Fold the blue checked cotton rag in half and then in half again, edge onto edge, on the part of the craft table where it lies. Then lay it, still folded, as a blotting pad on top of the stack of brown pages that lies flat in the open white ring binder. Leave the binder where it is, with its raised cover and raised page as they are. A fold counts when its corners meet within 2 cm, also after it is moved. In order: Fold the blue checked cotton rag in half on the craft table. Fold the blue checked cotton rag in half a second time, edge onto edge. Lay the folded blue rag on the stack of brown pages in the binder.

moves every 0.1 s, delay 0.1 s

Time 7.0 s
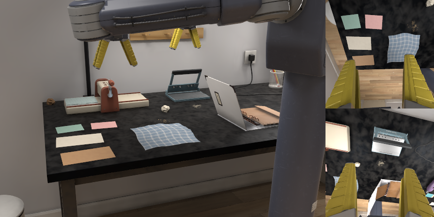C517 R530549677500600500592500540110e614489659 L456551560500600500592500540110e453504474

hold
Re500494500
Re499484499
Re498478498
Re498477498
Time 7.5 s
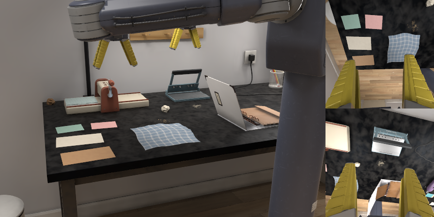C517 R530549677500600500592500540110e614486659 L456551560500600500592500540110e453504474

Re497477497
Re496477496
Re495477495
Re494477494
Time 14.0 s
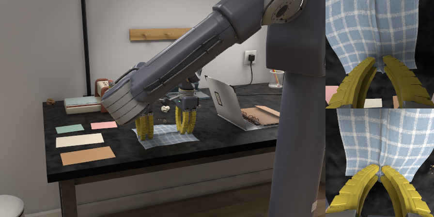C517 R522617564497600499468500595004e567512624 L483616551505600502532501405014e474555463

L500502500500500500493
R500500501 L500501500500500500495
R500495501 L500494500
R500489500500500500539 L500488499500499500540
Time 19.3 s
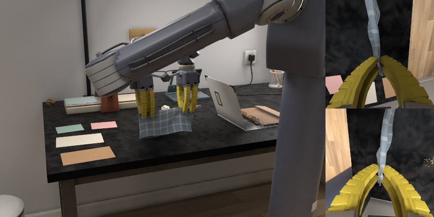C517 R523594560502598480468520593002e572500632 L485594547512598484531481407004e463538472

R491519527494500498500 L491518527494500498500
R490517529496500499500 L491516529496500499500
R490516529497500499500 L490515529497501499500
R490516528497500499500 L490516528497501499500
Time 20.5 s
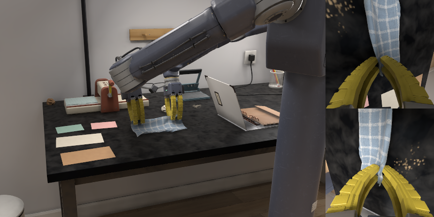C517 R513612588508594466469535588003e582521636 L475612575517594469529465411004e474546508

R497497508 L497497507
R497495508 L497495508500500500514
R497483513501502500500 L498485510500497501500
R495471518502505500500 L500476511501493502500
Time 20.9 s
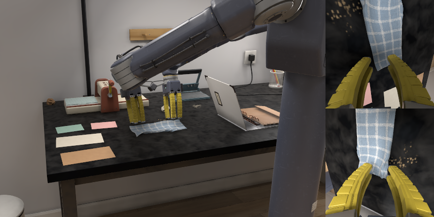C517 R512610592508594466469535589040e582520637 L474610579517594469529465411042e474545512

R495474522505510499500 L503479509501488503500
R496485523507515498503 L506489506501484503500
R497492524507517498500 L507496504501483503500
R497494523507517498504e500481504 L507498503501482503503
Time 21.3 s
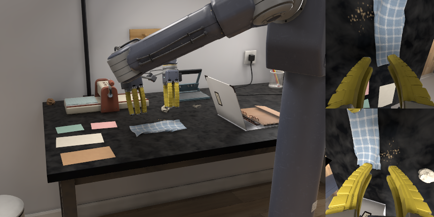C517 R510601601504596472483529594040e584510641 L475603582518595473545468417042e471539512

R498496521506517498500e499482503 L508499502501482503500
R499495520506517498500 L508500502501482504504
R501495519505518498500 L508500502501482504500e499504492
R500495517505518498500 L508500502501482503500
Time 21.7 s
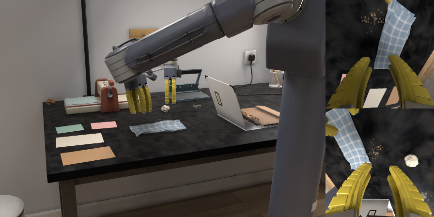C517 R510598611501598480509520598046e584503642 L479602584519596480568473432047e470539509

R501496516504518498500 L508501502501482503500
R502496515504518498500 L508501502501483504500
R503496515504518498500 L508500502501483504500
R502496514503518499500 L508500502501482503503
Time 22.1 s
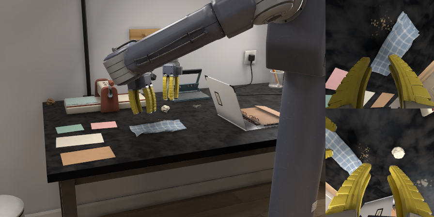C517 R510596618499599486536513592046e585498643 L482602585517598487585478452047e469540506

R503496513503518499500 L508501501501482503500
R504496513503519498500 L508501502501482503505
R503496512503519498500 L507500502501482504500
R503497512502518499500 L508500502501482504500
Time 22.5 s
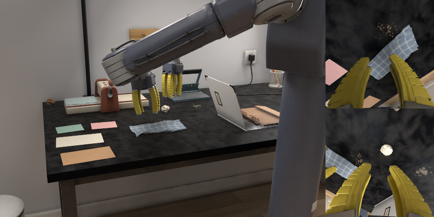C517 R511595624499600492561508579046e585493644 L486602585515599493596483477053e469540504

R503496512502518499500 L508500502501483503500
R504496513503518499500 L508500502501483503500e501503497
R503497512503518499500e502495502 L508500502501482504500
R503496512502518499500e504499503 L508500502501482504503
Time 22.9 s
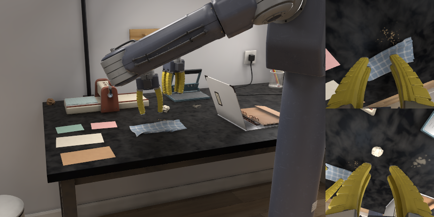C517 R513593629498600496580504559046e586488645 L489602586511599498599489503053e468540503

R503496513502519498500 L507500502501482504500
R503496512503517498500 L506500502501484503500
R502498506502510499500 L504500501501490501500
R501500502 L502500500
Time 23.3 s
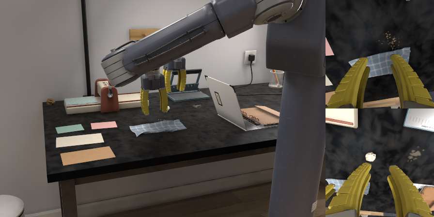C517 R514591634500600500594500535046e587486645 L492602587505600501595495529057e468540503

hold
R500500500500500500500
hold
hold
L503511486499498502500
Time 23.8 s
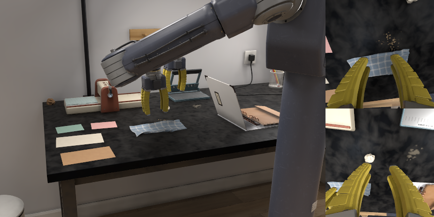C517 R515591635500600500595500532046e586486645 L493602587505600502595494532057e468540502

L506522473498497504500
L507525472499497503500
L506523479499498502500
L503520488
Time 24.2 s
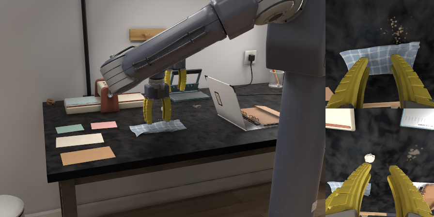C517 R514591635500600500595500532046e586486645 L495611577501600500593499536057e469544496

L501515496500499501460
L500509500500499500460
L500504500500500500490
L500504500500500500490
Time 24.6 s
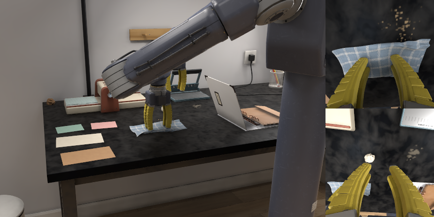C517 R515591635500600500595500532046e587486645 L495616575500600500593500537057e470547493

L500504500500500500490
L500504500500500500490
L501504499500500500490
L501503499500500500490
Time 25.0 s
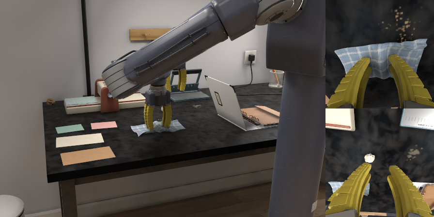C517 R515591635500600500595500532046e587486645 L495616575500600500593500537047e470547493

L500504500499500500490
L500504500499500500490
L500503500500500500490
L500503499500500500490
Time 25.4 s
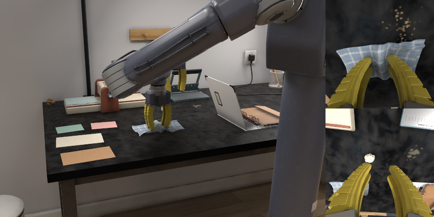C517 R515591635500600500595500532046e586486645 L495616575500600500593500537037e470547494

L501503499500500500490
L501503500500500500490
L500503500500500500490
L500503500500501499490
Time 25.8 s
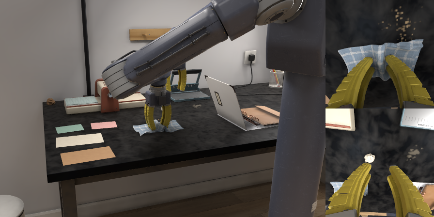C517 R515591635500600500595500532046e586486645 L495616575500600500593500537029e470547493

L501502499500501499490
L501502499500500500490
L500502500500500500490
L500502500499500500490
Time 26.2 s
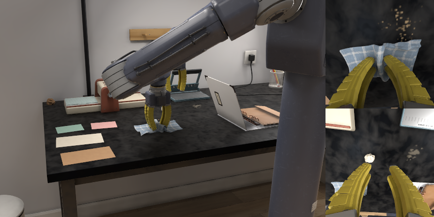C517 R515591635500600500595500532046e587486645 L495616575500600500593500537022e470547493

hold
L501502500500500500493
L501501500500500500493
L500501500500500500493
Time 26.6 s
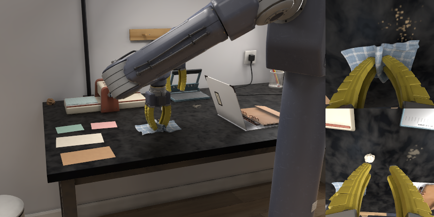C517 R515591635500600500595500532046e587486645 L495616575500600500593500537014e470547493

hold
L500501500500500500494
hold
hold
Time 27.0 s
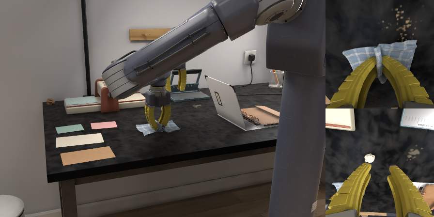C517 R515591635500600500595500532046e587486645 L495616575500600500593500537005e470547493

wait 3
L500496500
L500491500
L500486500e497495499
L500484500
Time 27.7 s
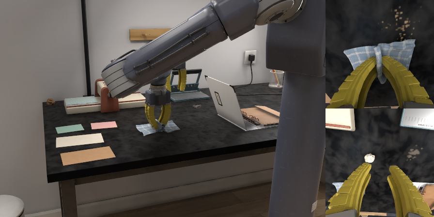C517 R515591635500600500595500532046e587486645 L495615575500600500593500537004e469546494

L500489500
hold
hold
hold
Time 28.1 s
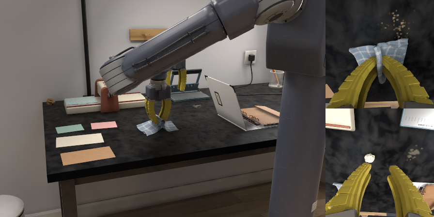C517 R515591635500600500595500532046e587486645 L495610575500600500593500537004e468544494

L490484496500500501500
L480468492499500502500
L474462490499500503500
L473466489498500503500
